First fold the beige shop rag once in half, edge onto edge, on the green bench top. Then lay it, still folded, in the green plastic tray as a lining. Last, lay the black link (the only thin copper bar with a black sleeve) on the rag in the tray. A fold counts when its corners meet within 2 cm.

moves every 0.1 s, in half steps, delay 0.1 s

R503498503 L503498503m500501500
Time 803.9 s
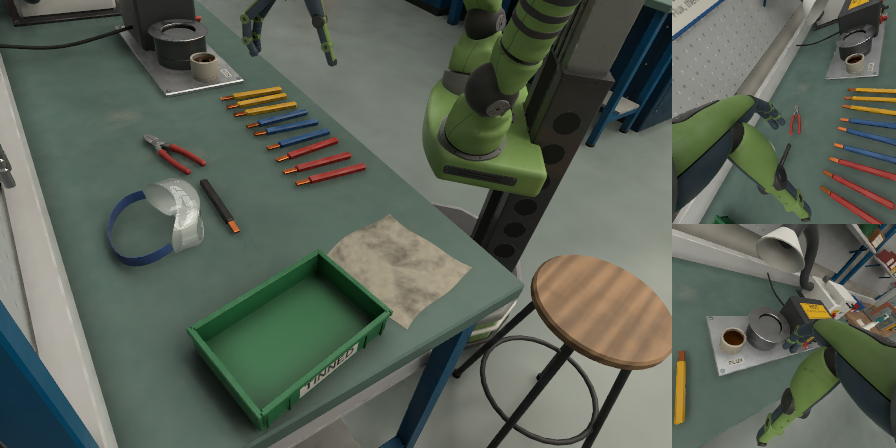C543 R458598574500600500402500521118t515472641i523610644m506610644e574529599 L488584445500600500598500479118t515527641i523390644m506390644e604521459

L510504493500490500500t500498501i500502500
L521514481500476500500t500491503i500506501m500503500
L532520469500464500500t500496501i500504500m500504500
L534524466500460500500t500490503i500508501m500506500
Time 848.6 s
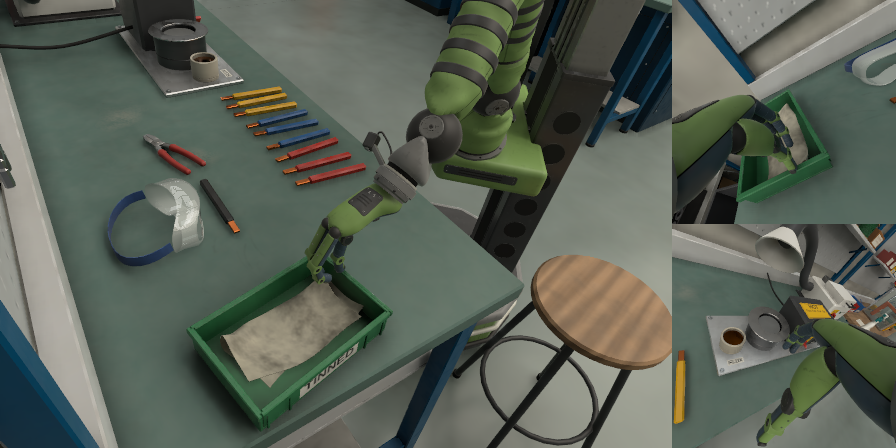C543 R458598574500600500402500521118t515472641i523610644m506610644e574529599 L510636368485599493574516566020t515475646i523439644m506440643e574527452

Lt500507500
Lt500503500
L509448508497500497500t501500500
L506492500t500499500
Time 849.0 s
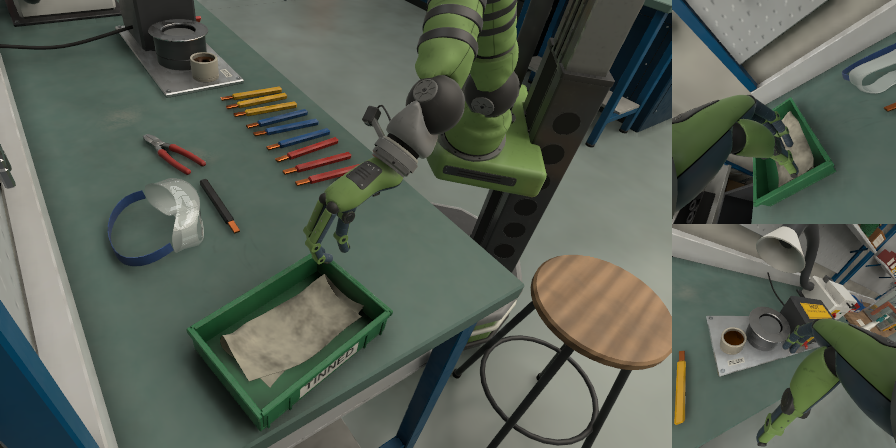C543 R457598574500600500402500521118t515472641i523610644m506610644e574529599 L509623369488599491576515563026t515480647i523439644m506440643e561526468

hold
Lt500499500
L503496503
Lt510495501i501491502m500497501
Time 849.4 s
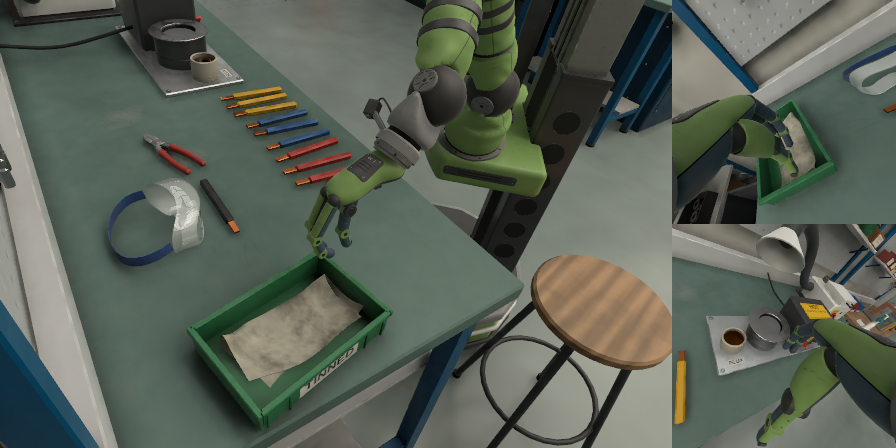C543 R458598574500600500402500521118t515472641i523610644m506610644e574529599 L510623369490599491576514564025t515480647i523439644m506440643e560526468

Lt542475494i502468503m500476508
Lt560449477i504429491m500443508
Lt551429456i503416472m498407485
Lt513426446i501437468m498415469
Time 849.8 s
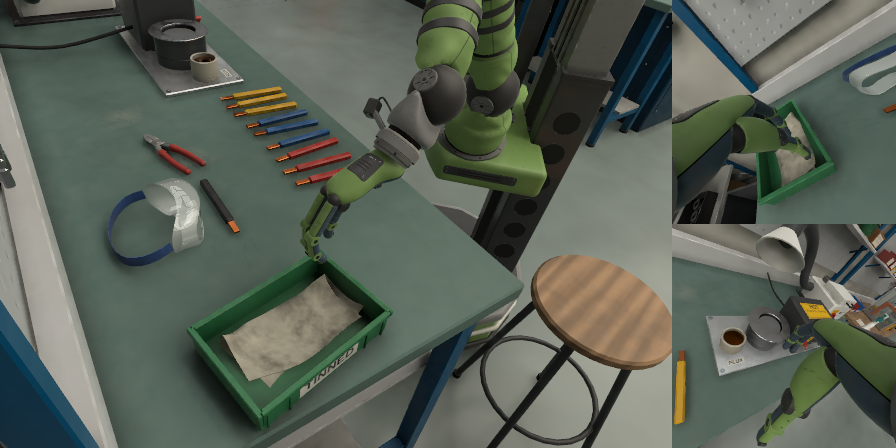C543 R458598574500600500402500521118t515472641i523610644m506610644e574529599 L510623369490599491576514564033t556456641i526404647m507414652e560526469

Lt491449460m498448470
Lt489477480i500489489m499483487
Lt491493497i500499499m499501500
Lt494505509i502508508m500547526
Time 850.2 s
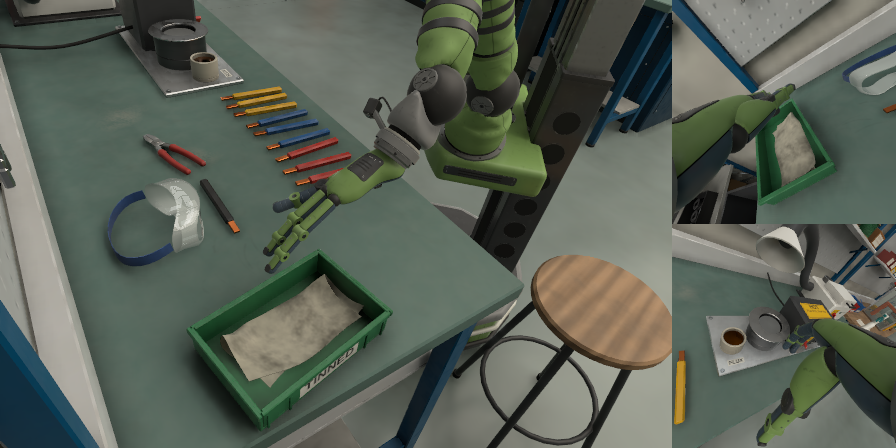C543 R458598574500600500402500521118t515472641i523610644m506610644e574529599 L510623369490599491576514564033t572383587i527341615m504329622e560526469

Lt487513517i502525521m501615512
Lt478520519i503532523m501632455
Lt470517513m501588420
Lt477513506
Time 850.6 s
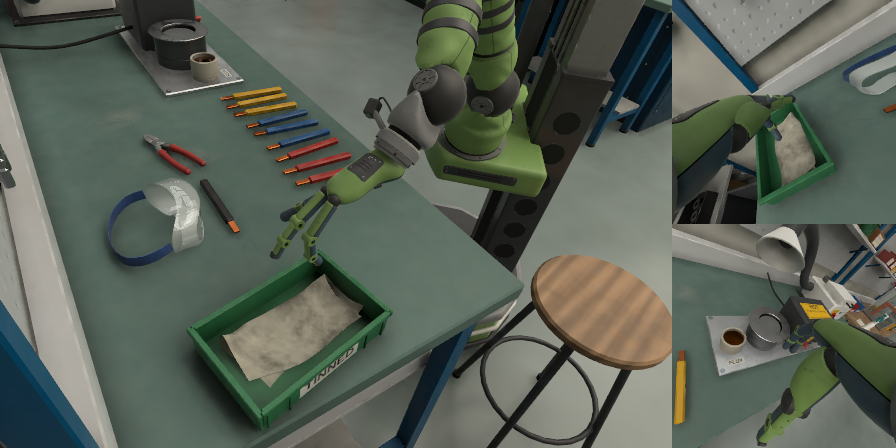C543 R458598574500600500402500521118t515472641i523610644m506610644e574529599 L510623369490599491576514564000t559395603i529362633m505444634e560526469

Lt491513502
Lt496514499i502502502m500499494
Li500507504
L497506483503496500500t497511497i499507504e505504477
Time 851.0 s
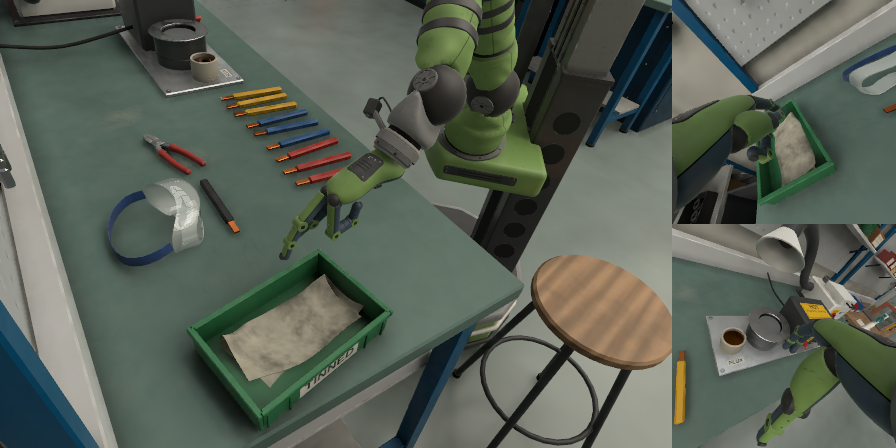C543 R458598574500600500402500521118t515472641i523610644m506610644e574529599 L510623369490599491576514564000t538397611i530373640m506471569e560526469

L486516459504490498500t499504500e482520464
L477524437504484496500t499501500i500503501
L471532429504480496500
L468538426504478496500
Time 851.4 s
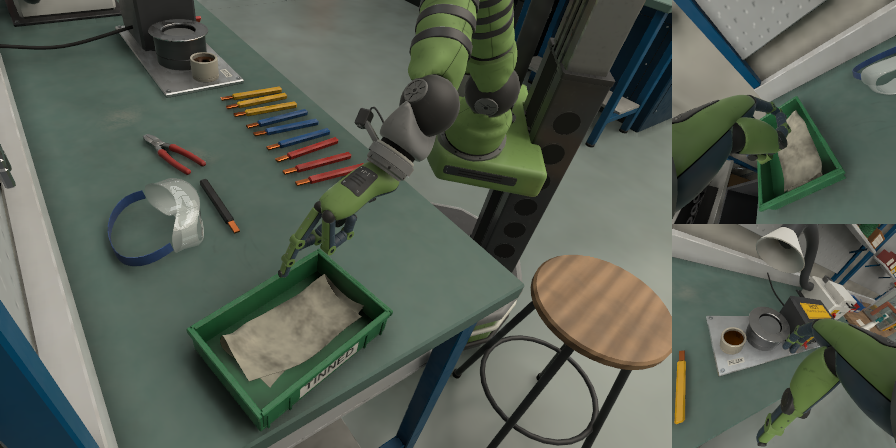C543 R458598574500600500402500521118t515472641i523610644m506610644e574529599 L507625363492599493572511568000t535409608i529381644m505470568e555530463

L469548427503478497500
L470556433503482497500
L474556446500486500500
L479546461499488501500
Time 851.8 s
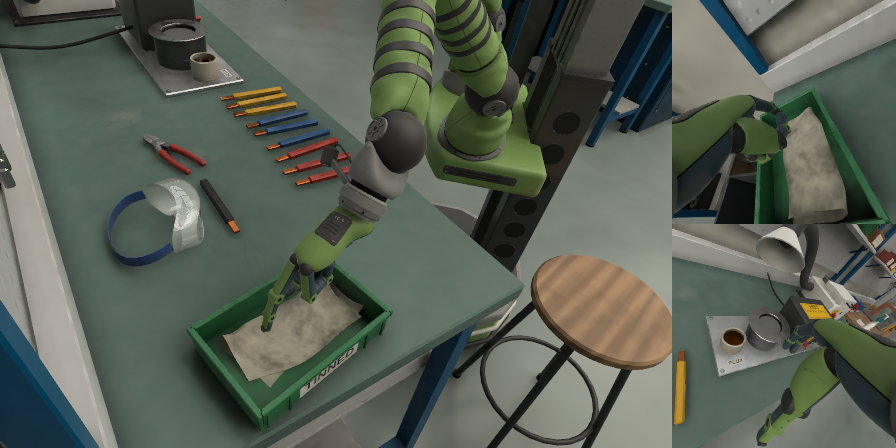C543 R458598574500600500402500521118t515472641i523610644m506610644e574529599 L501635349496600495563507578000t535409608i530381644m505470568e538545456

L491526480
L497508494
hold
hold
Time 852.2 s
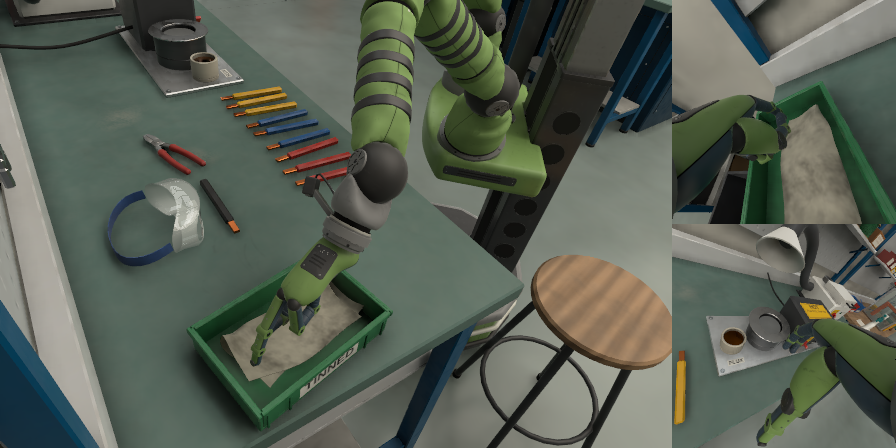C543 R458598574500600500402500521118t515472641i523610644m506610644e574529599 L498642343496600495559507581000t535409608i530381644m505470568e533552452

hold
hold
L492508500
L483520501
L483528501
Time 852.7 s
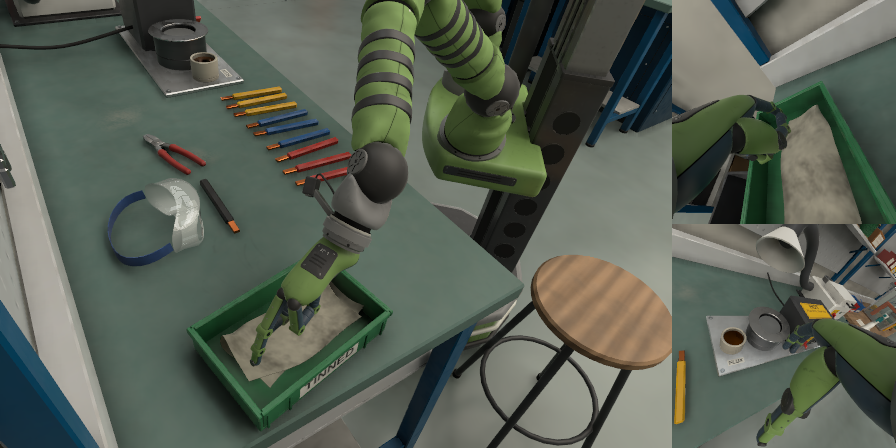C543 R458598574500600500402500521118t515472641i523610644m506610644e574529599 L498642343495600494559507581000t535409608i530381644m505470568e532552452

L490524502
L499520501
L503516500
L510510498
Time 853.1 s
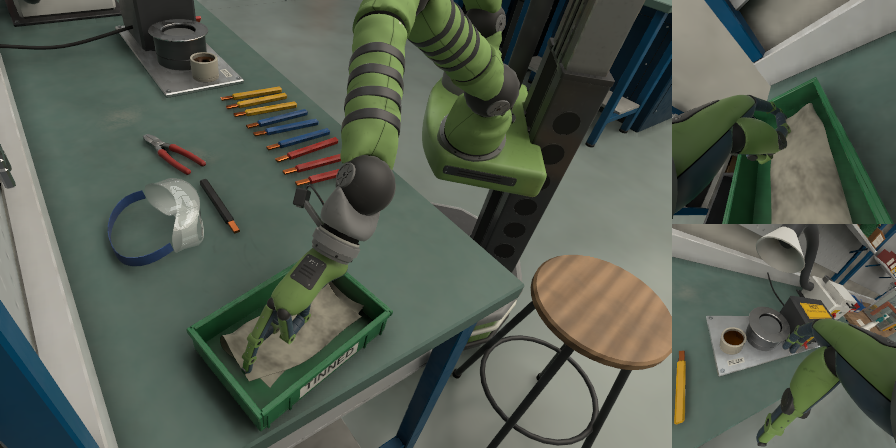C543 R458598574500600500402500521118t515472641i523610644m506610644e574529599 L495647343496600494559507581000t535409608i530381644m505470568e530555451

L517502494
L522498491
L522496491
L515480495
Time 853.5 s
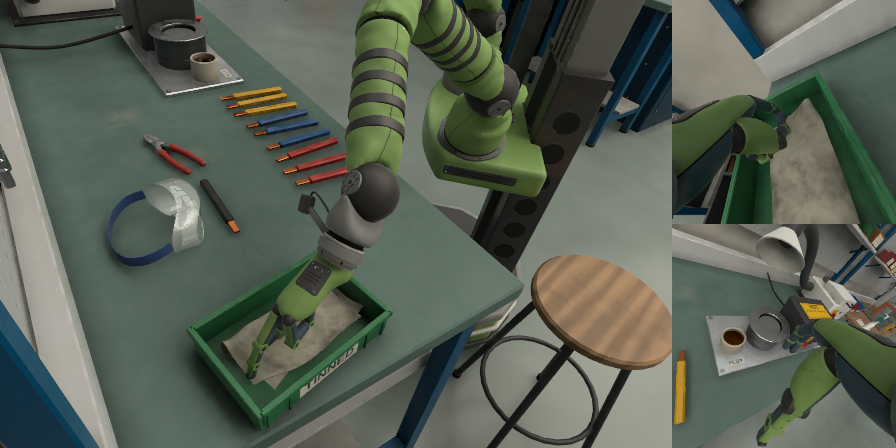C543 R458598574500600500402500521118t515472641i523610644m506610644e574529599 L497649342495600494559508581000t535409608i530381643m505470568e531555449

L507464501
L503452506
L503456506
L502470504
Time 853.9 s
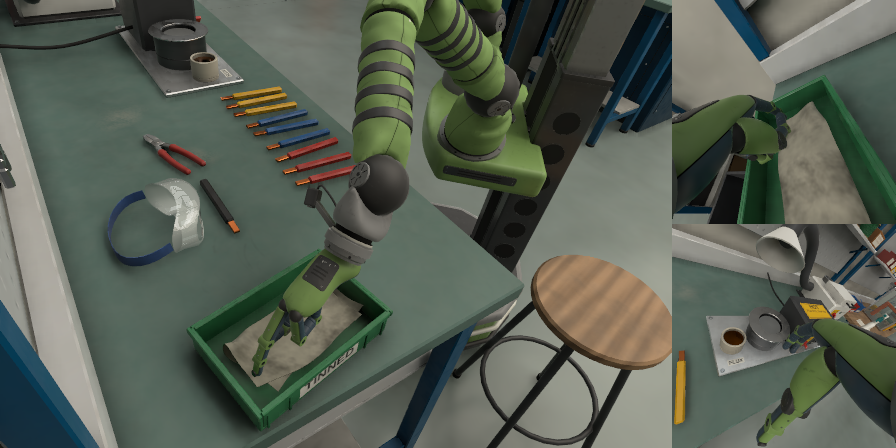C543 R458598574500600500402500521118t515472641i523610644m506610644e574529599 L499644342495600494559507581000t535409608i530381644m505470568e533553450

hold
hold
hold
hold
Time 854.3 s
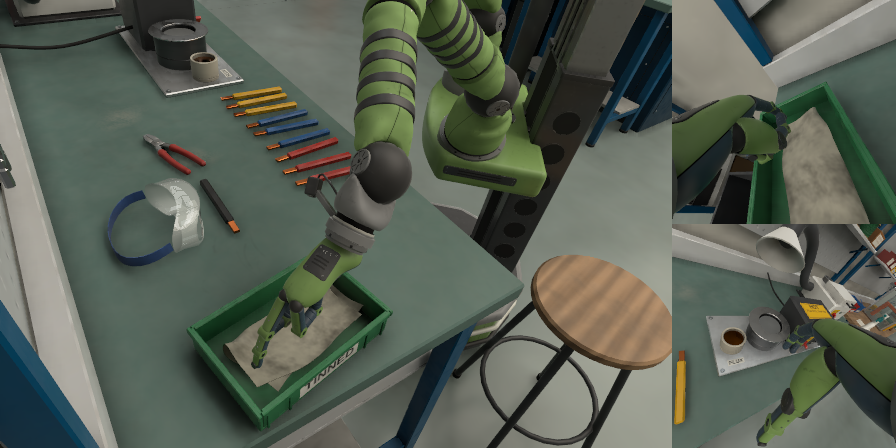C543 R458598574500600500402500521118t515472641i523610644m506610644e574529599 L499640342495600494559507581000t535409608i530381644m505470568e533552451

Lt500509510i497501500
Lt497538531i493504501m501499504
Lt490573538i489507500m501499507
Lt483596525i490507500m501497511
Lt484579506i493505500m500498507
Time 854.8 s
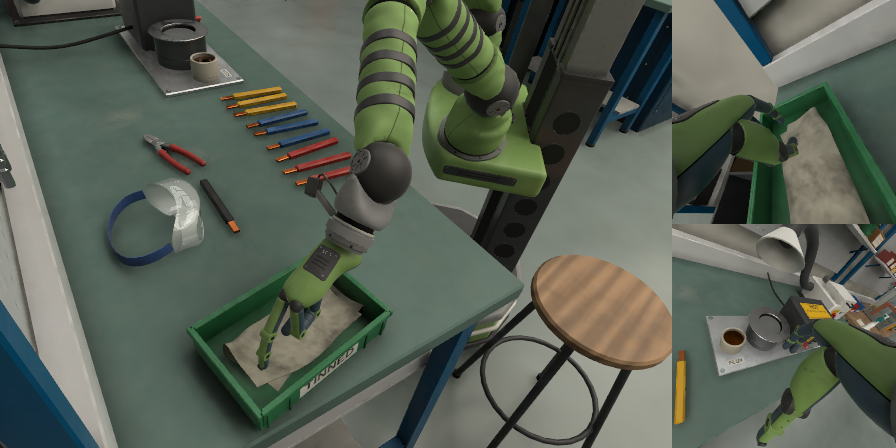C543 R458598574500600500402500521118t515472641i523610644m506610644e574529599 L499640342495600494559507581016t529459644i520387644m506470573e533552451

Lt489551493m500497506
Lt495523493
Li499500500m500499502
L501494501500502500500t499499500i499502499
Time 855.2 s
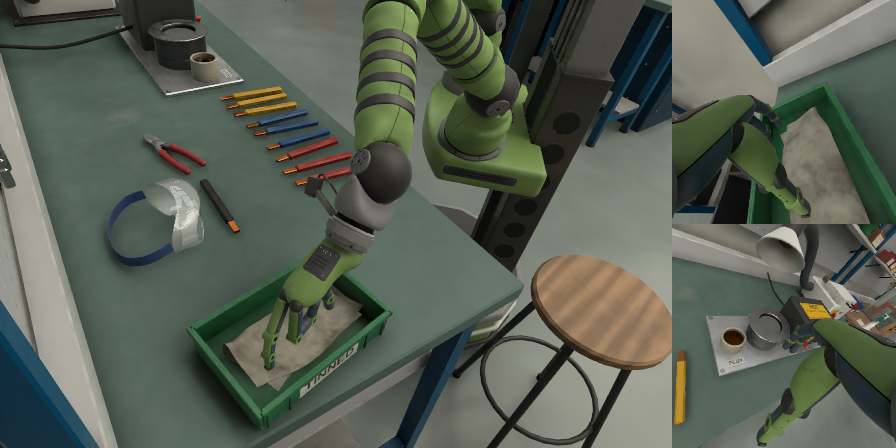C543 R458598574500600500402500521118t515472641i523610644m506610644e574529599 L499640342495600494559507581083t515526642i516390644m506466581e533552451

L497484497498512496500t500495502i500502500
L490472493497524494500t500491503i500506501m500500497
L486466489497532494500t500495501i500504500m501500500
L484466488497534494500t500496500i500507500m500500501
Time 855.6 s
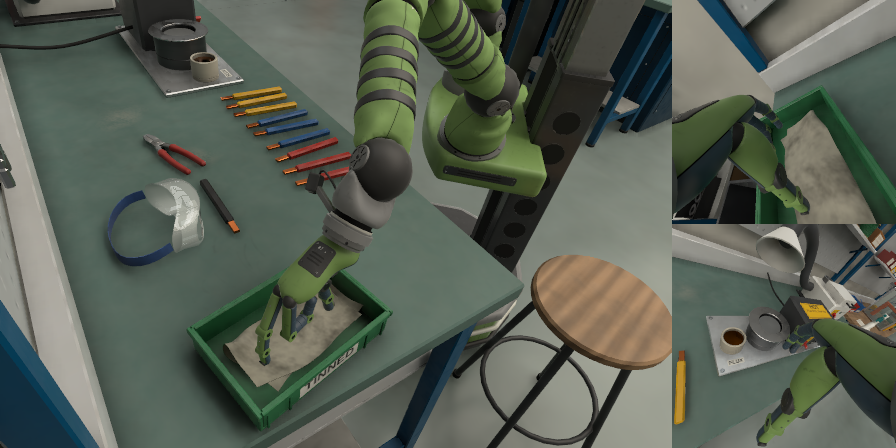C543 R458598574500600500402500521118t515472641i523610644m506610644e574529599 L497637341498600493567507574075t515520644i515394644m506466579e534552450

L483470486498536493500t500498499i500509499
L483474486498536493500t500496501i500506500
L484482488497536494500i500505500
L488488489493538496500t500496501i500505500
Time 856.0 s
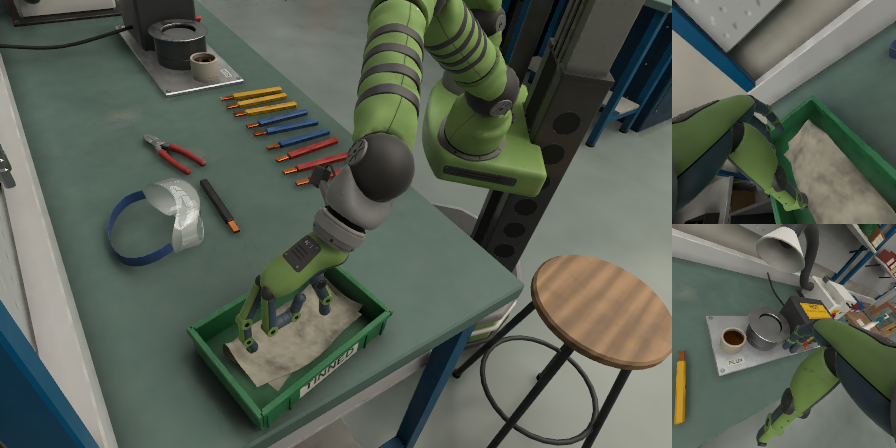C543 R458598574500600500402500521118t515472641i523610644m506610644e574529599 L494632338501600492582504557066t515516644i515403644m506466581e536554445

L491492492493540496500t500492499
L493494493493542496500i500506500
L493496493493542496500t500494499i500505500
L493498493491542497500t500495501i500507500
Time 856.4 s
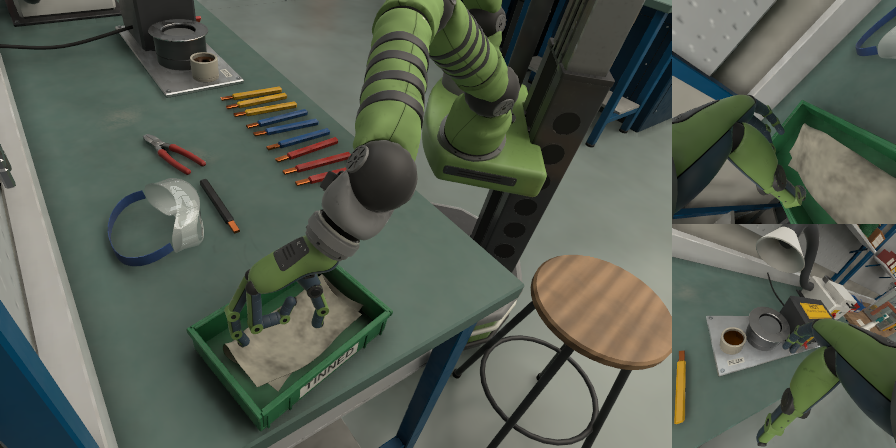C543 R458598574500600500402500521118t515472641i523610644m506610644e574529599 L492632336501599487595503532055t515508644i515409644m506466581e538557439

L493500490491540497500t500494499
L493500490493540496500t500492499i500507500
L493502490493540496500t500494500
L494504492493542496500t500491501i500507500
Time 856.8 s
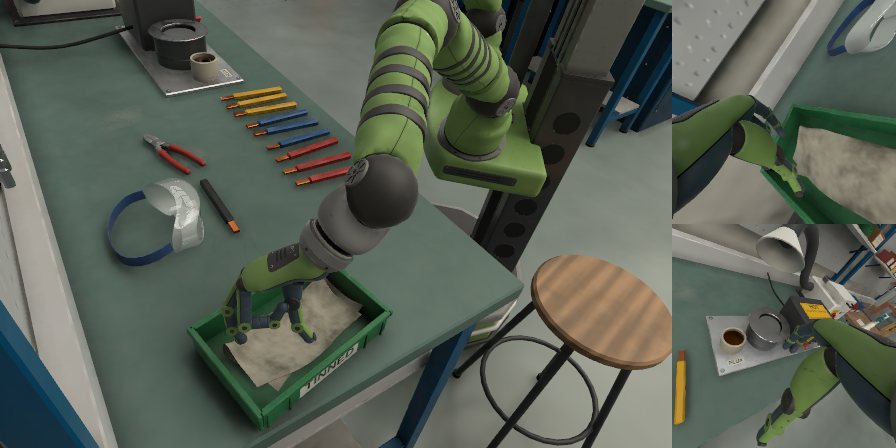C543 R458598574500600500402500521118t515472641i523610644m506610644e574529599 L490632333500598482600501506046t515503644i515417644m506466581e539561432

L494504492493542496500t500490501
L496504493493542496500t499494501i500507500
L494504495491540497500t499495501
L497506494491540497500t499495500i500505500m500501500
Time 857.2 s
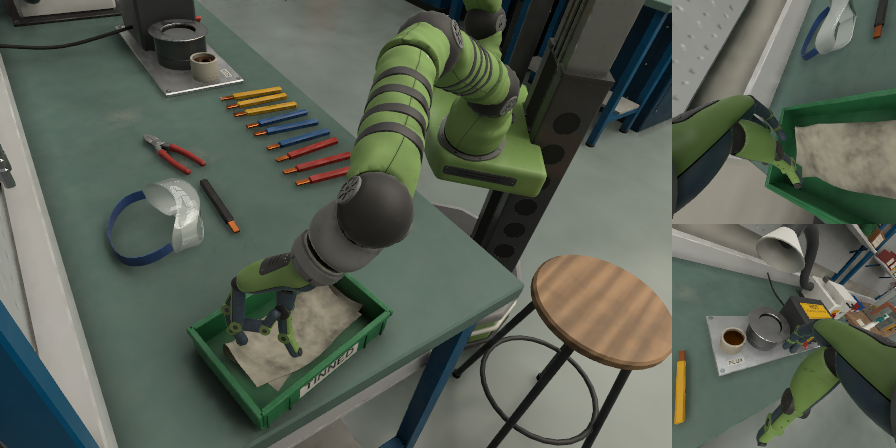C543 R458598574500600500402500521118t515472641i523610644m506610644e574529599 L488633331497597477598498478034t516494646i515424644m506466581e541568425

L496514493494532497500i500505500
L495524490497522497500t499496500i500505500
L497534494499512499500t499499500i500501500
L499536499t499496500i500503499m500501498
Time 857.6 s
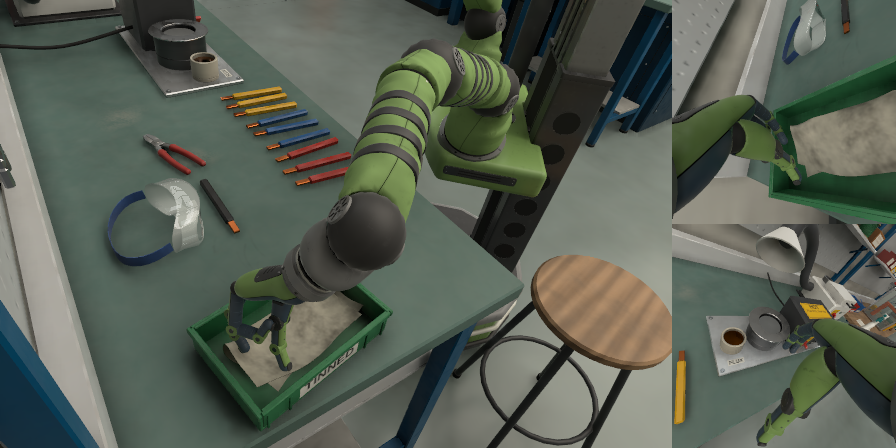C543 R458598574500600500402500521118t515472641i523610644m506610644e574529599 L486637329494597475591495460027t516490646i515430644m506465581e543576419

L501524501t499498500i500502500m500501500
Li500502500
L503500503t499497501i500503500m501501497
Lt499498500i500501500m501501500
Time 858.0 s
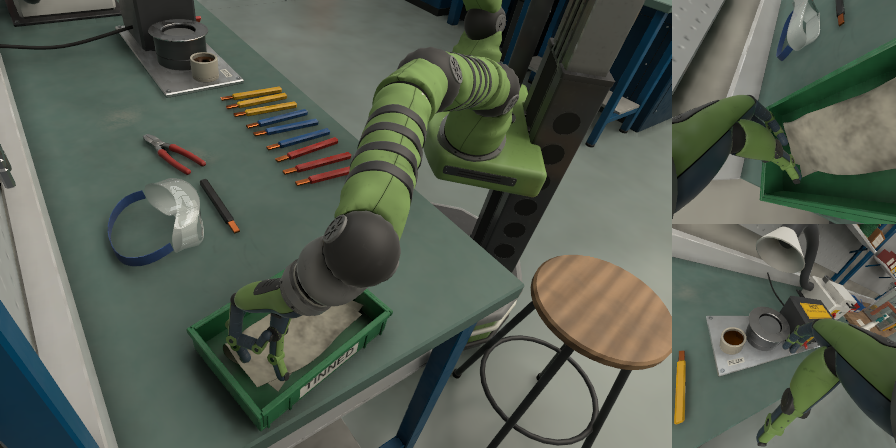C543 R458598574500600500402500521118t515472641i523610644m506610644e574529599 L486641329494596474591495459025t516489646i515432644m506465581e542579418

Lt499496500i500503499m500501498
L503504500i500501500m500501501
L501518499i500503499m500501499
L501526499500498500500i500499501m500501501
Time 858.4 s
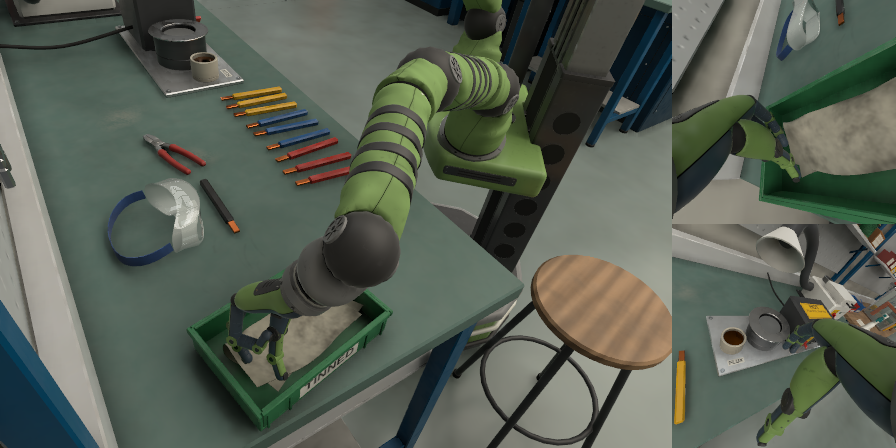C543 R458598574500600500402500521118t515472641i523610644m506610644e574529599 L486642329494596474591495459022t516486646i515435643m506465580e542579418

L501526501t499497500i500501500m500502500
L503518503t499496500i500502500m500501497
L504508501499500499500t499500500i500499500m500502501
L507502498t499493501i500506499m501501500
